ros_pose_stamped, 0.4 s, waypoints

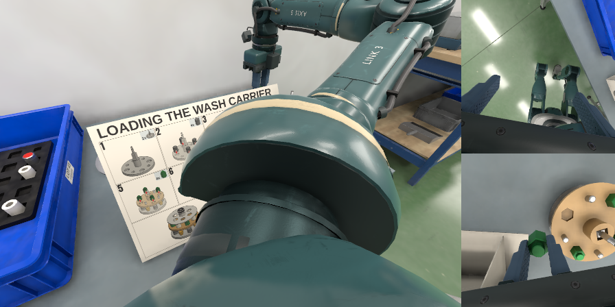R 154 -679 198, 0 -1 -100, -47 -88 1, 26. L 352 220 408, 0 0 -100, 0 -100 0, 110. Base. Head -72 42. Camera 54 -80 474, 23 -71 -67, -95 -31 0
right_pose: {position: {x: 0.1537, y: -0.6795, z: 0.1980}, orientation: {x: 0.970, y: -0.244, z: 0.003, w: 0.006}}
right_gripper: {position: 0.0259}
left_pose: {position: {x: 0.3515, y: 0.2201, z: 0.4077}, orientation: {x: -1.000, y: 0.000, z: 0.000, w: 0.001}}
left_gripper: {position: 0.1100}
base: {forward: 0.0000, left: 0.0000, turn_left: 0.000}
head: {pan: -1.257, tilt: 0.733}

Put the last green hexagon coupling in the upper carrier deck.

right_pose: {position: {x: 0.1548, y: -0.6792, z: 0.1982}, orientation: {x: 0.970, y: -0.244, z: 0.002, w: 0.006}}
right_gripper: {position: 0.0000}
left_pose: {position: {x: 0.3529, y: 0.2206, z: 0.4071}, orientation: {x: -1.000, y: 0.000, z: 0.001, w: 0.000}}
base: {forward: -0.0137, left: -0.0056, turn_left: -0.024}
head: {pan: -1.255, tilt: 0.733}
